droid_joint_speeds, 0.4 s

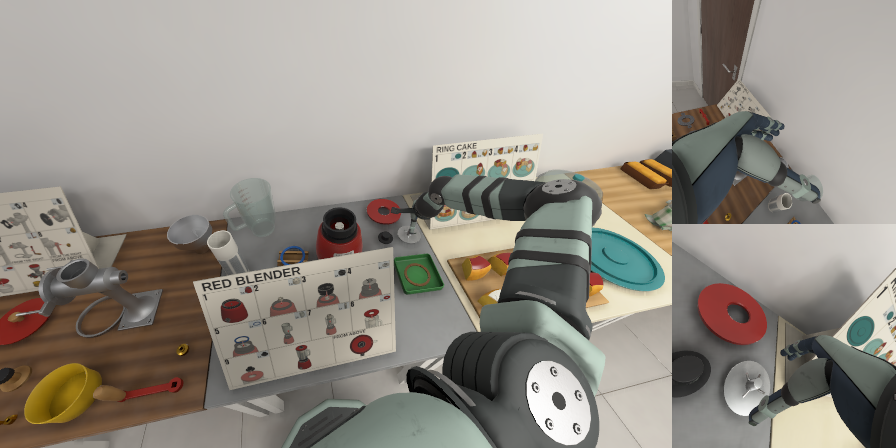R joints 111 69 39 86 41 24 -29, 492 -541 81, 1 -1 -100, 69 -73 1, 80, tips 12 -9 104, 20 82 106, 5 87 105, -8 34 55. L joints 168 48 67 80 74 -23 31, 491 263 693, 55 -77 -33, -70 -64 32, 81, tips 13 10 103, 18 -89 104, 3 -89 105, -11 -90 102. Torso joints 799. Base. Head -28 49. Camera 122 -38 709, 58 -31 -75, -48 -88 0

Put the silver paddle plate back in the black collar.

[-0.09, -0.03, -0.02, -0.04, -0.08, 0.00, 0.04, 0.34, 0.000, 0.015, 0.001, 0.000, -0.035, 0.001, 0.000, -0.035, 0.001, 0.000, 0.000, 0.000, 0.00, 0.00, 0.00, 0.00, 0.00, 0.00, 0.00, 0.00, 0.000, 0.000, 0.000, 0.000, 0.000, 0.000, 0.000, 0.000, 0.000, 0.000, 0.000, 0.000, 0.000, 0.000, 0.000, 0.000, 0.00, 0.00]
